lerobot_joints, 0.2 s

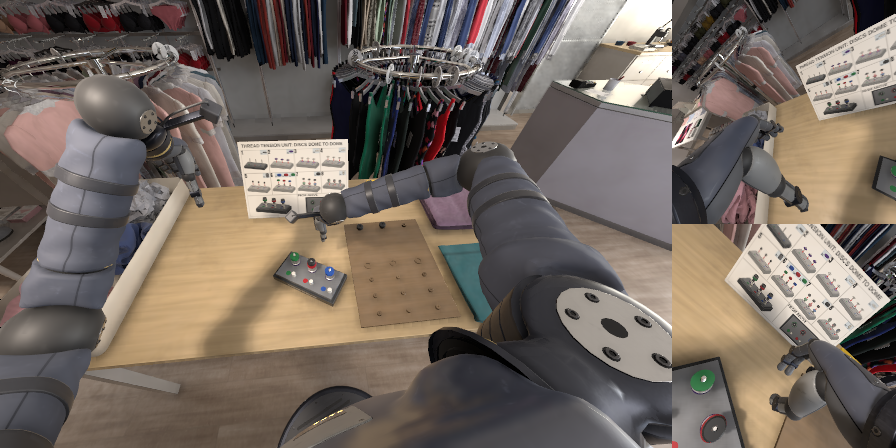R joints 84 47 -111 105 39 -61 94, 562 -220 118, -2 4 -100, 97 -25 -2, 36, tips 15 21 124, 24 72 125, 7 73 125, -10 40 66, -21 39 59. L joints 67 7 -38 92 25 -111 41, 608 46 377, 0 0 -100, -100 0 0, 96, tips 15 12 123, 21 -106 124, 4 -106 125, -13 -107 122, -28 -104 102. Torso joints 792. Base. Camera 120 -38 682, 59 -32 -74, -47 -88 0
{"right_j1.pos": 84.0, "right_j2.pos": 47.2, "right_j3.pos": -110.9, "right_j4.pos": 105.1, "right_j5.pos": 39.4, "right_j6.pos": -61.5, "right_j7.pos": 93.7, "right_grip.pos": 38, "right_thumb_x.pos": 14.8, "right_thumb_y.pos": 21.1, "right_thumb_z.pos": 124.1, "right_index_x.pos": 23.8, "right_index_y.pos": 72.4, "right_index_z.pos": 125.3, "right_middle_x.pos": 6.6, "right_middle_y.pos": 72.7, "right_middle_z.pos": 124.8, "right_ring_x.pos": -10.0, "right_ring_y.pos": 40.3, "right_ring_z.pos": 65.8, "right_little_x.pos": -21.2, "right_little_y.pos": 39.3, "right_little_z.pos": 59.3, "left_j1.pos": 67.3, "left_j2.pos": 6.7, "left_j3.pos": -38.1, "left_j4.pos": 91.8, "left_j5.pos": 24.8, "left_j6.pos": -111.2, "left_j7.pos": 41.4, "left_grip.pos": 100, "left_thumb_x.pos": 15.0, "left_thumb_y.pos": 12.0, "left_thumb_z.pos": 123.1, "left_index_x.pos": 21.1, "left_index_y.pos": -105.6, "left_index_z.pos": 124.2, "left_middle_x.pos": 4.0, "left_middle_y.pos": -106.2, "left_middle_z.pos": 125.3, "left_ring_x.pos": -12.6, "left_ring_y.pos": -106.9, "left_ring_z.pos": 121.5, "left_little_x.pos": -28.1, "left_little_y.pos": -104.4, "left_little_z.pos": 102.2, "t1.pos": 792.2, "forward.pos": 0.0, "left.pos": 0.0, "turn_left.pos": 0.0}

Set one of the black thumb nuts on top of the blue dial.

{"right_j1.pos": 83.5, "right_j2.pos": 52.3, "right_j3.pos": -111.1, "right_j4.pos": 102.5, "right_j5.pos": 40.2, "right_j6.pos": -56.2, "right_j7.pos": 87.9, "right_grip.pos": 38, "right_thumb_x.pos": 14.9, "right_thumb_y.pos": 20.9, "right_thumb_z.pos": 124.1, "right_index_x.pos": 23.8, "right_index_y.pos": 72.4, "right_index_z.pos": 125.2, "right_middle_x.pos": 6.6, "right_middle_y.pos": 72.8, "right_middle_z.pos": 124.8, "right_ring_x.pos": -10.1, "right_ring_y.pos": 40.2, "right_ring_z.pos": 65.7, "right_little_x.pos": -21.0, "right_little_y.pos": 39.4, "right_little_z.pos": 59.3, "left_j1.pos": 67.3, "left_j2.pos": 6.6, "left_j3.pos": -38.1, "left_j4.pos": 91.7, "left_j5.pos": 24.7, "left_j6.pos": -111.2, "left_j7.pos": 41.4, "left_grip.pos": 100, "left_thumb_x.pos": 15.0, "left_thumb_y.pos": 12.0, "left_thumb_z.pos": 123.1, "left_index_x.pos": 21.1, "left_index_y.pos": -105.6, "left_index_z.pos": 124.2, "left_middle_x.pos": 4.0, "left_middle_y.pos": -106.2, "left_middle_z.pos": 125.3, "left_ring_x.pos": -12.6, "left_ring_y.pos": -106.9, "left_ring_z.pos": 121.5, "left_little_x.pos": -28.1, "left_little_y.pos": -104.4, "left_little_z.pos": 102.2, "t1.pos": 792.2, "forward.pos": 0.0, "left.pos": 0.0, "turn_left.pos": 0.0}
